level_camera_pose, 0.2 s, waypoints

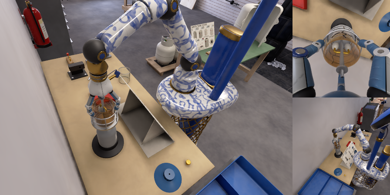R -131 517 445, 0 100 0, 40 0 -92, 97, tips 0 -56 147, 49 28 147, -49 28 147. Base. Camera 839, 7 71 70, 99 -10 0
R467629361500600500540500408097t500500500i500500500m500500500 B500500500

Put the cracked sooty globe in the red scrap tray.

R467629361500600500540500408087t500503500i496498500m504498500
